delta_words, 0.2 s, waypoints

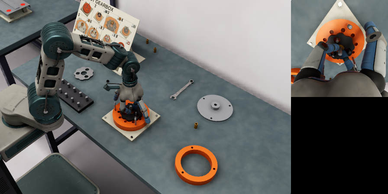R -59 1037 926, 0 100 0, 67 0 74, 10, tips 0 -14 158, 98 0 155, 0 15 158, -98 0 156. Base. Camera 1966, 0 72 69, 100 0 0

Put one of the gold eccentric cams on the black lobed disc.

R up 1 tipaway 0 close 10t500501498i512500494m500496496r489500494
